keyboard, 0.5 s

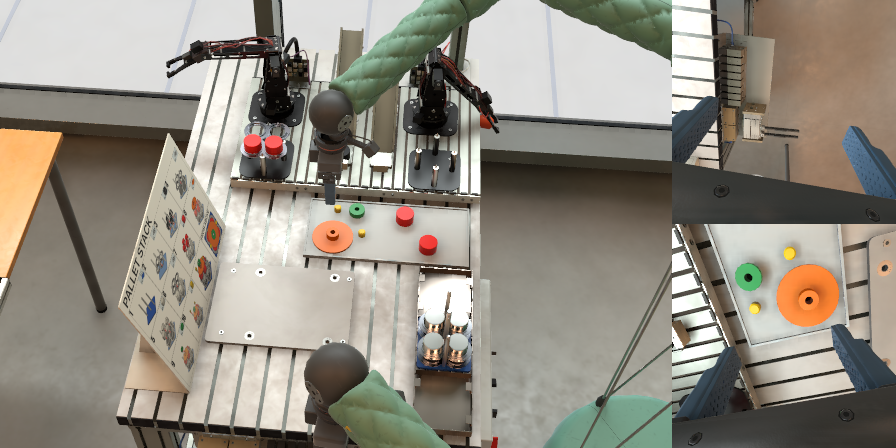R -12 1484 1309, 1 100 0, -10 0 -100, 81. L -2 1324 637, 0 100 0, -20 0 -98, 110. Base. Camera 1601, 0 78 63, 100 0 0

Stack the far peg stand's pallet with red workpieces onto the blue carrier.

R> a94 r13 w77
